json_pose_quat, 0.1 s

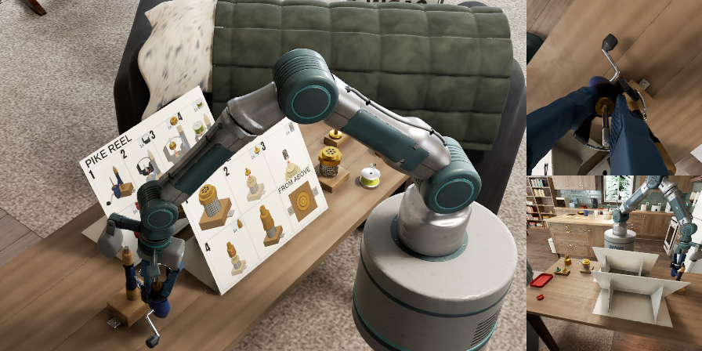R 388 516 145, 9 6 -99, 84 54 11, 24. Base. Camera -522 1134 1410, 52 -55 -66, -70 -71 3
{"arm": {"position": [0.388, 0.516, 0.145], "rotation": [0.025, 0.478, 0.876, 0.050], "gripper": 0.024}, "base": [0.000, 0.000, 0.000]}

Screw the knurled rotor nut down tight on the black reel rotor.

{"arm": {"position": [0.388, 0.509, 0.144], "rotation": [0.038, 0.695, 0.717, 0.041], "gripper": 0.016}}
